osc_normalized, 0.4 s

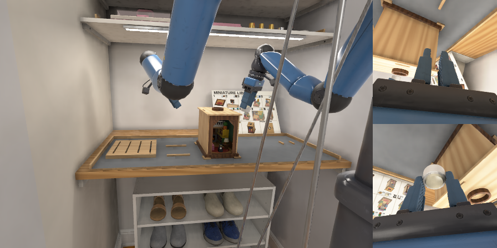R 544 -79 222, 21 16 -96, -63 78 -1, 39. L 601 230 216, 14 -53 -84, 97 25 0, 17. Base. Camera -286 322 328, 96 -15 -22, -15 -99 2

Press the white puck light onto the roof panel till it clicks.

[0.071, 0.308, 0.105, -0.036, 0.053, -0.088, 0.36, 0.000, 0.000, 0.000, 0.000, 0.000, 0.000, 0.63, 0.000, 0.000, 0.000]
